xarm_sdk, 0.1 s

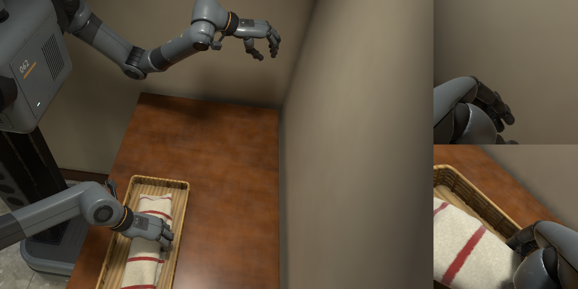R 442 -258 30, -1 0 -100, 99 11 -1, 74, tips 17 -1 124, 28 90 125, 6 88 125, -16 86 121. L 696 228 344, 48 15 -86, -85 -14 -50, 21, tips 16 -28 123, 25 -65 125, 6 -65 124, -14 -66 121. Base. Camera 609 -643 943, -2 64 -77, 99 12 8
right.set_servo_cartesian([442.4, -257.9, 30.4, -179.3, -0.1, 96.3])
right.set_gripper_position(655)
right.move_thumb(17.3, -1.5, 124.4)
right.move_index(27.5, 90.3, 125.3)
right.move_middle(5.6, 87.6, 124.7)
right.move_ring(-16.1, 85.9, 121.2)
left.set_servo_cartesian([696.1, 227.8, 343.5, -150.0, 3.5, -78.7])
left.set_gripper_position(182)
left.move_thumb(16.5, -27.9, 123.2)
left.move_index(25.1, -64.8, 125.0)
left.move_middle(5.6, -65.2, 124.3)
left.move_ring(-14.2, -65.5, 121.1)
base.move(0.0, 0.0, 0.0)

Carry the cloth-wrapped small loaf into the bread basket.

right.set_servo_cartesian([440.3, -257.7, 30.3, -179.2, -0.1, 96.3])
right.set_gripper_position(523)
right.move_thumb(17.3, 5.5, 125.4)
right.move_index(27.5, 88.3, 125.3)
right.move_middle(5.6, 85.6, 124.7)
right.move_ring(-16.1, 86.9, 121.2)
left.set_servo_cartesian([696.1, 228.0, 343.4, -150.0, 3.5, -78.7])
left.set_gripper_position(186)
left.move_thumb(16.6, -27.6, 122.9)
left.move_index(25.2, -64.7, 125.0)
left.move_ring(-13.8, -64.7, 121.2)
